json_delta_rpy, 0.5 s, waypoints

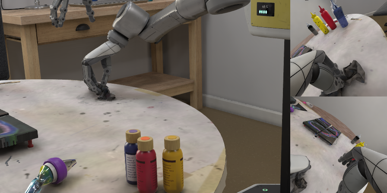R 548 -439 213, 0 0 -100, 100 0 0, 104, tips 9 -10 133, 25 112 135, 7 113 135, -11 113 131. L 557 -326 18, 0 0 -100, -87 50 0, 0, tips 17 -42 134, 27 -55 136, 5 -53 136, -11 -52 131. Camera 1280 832 357, -59 -76 -26, -78 62 -5

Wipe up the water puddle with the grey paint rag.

{"right": {"position": {"x": 0.1, "y": 0.1, "z": 0.0}, "rotation": {"roll": -0.1, "pitch": -0.1, "yaw": 0.0}}, "left": {"position": {"x": -18.0, "y": 15.0, "z": -1.2}, "rotation": {"roll": 0.1, "pitch": 0.2, "yaw": -0.1}, "thumb": {"thumb_x": 2.9, "thumb_y": -26.7, "thumb_z": -11.9}, "index": {"index_x": -5.2, "index_y": 16.9, "index_z": -7.3}, "middle": {"middle_x": 0.2, "middle_y": 9.2, "middle_z": -5.1}, "ring": {"ring_x": 0.0, "ring_y": 0.1, "ring_z": 0.0}}}
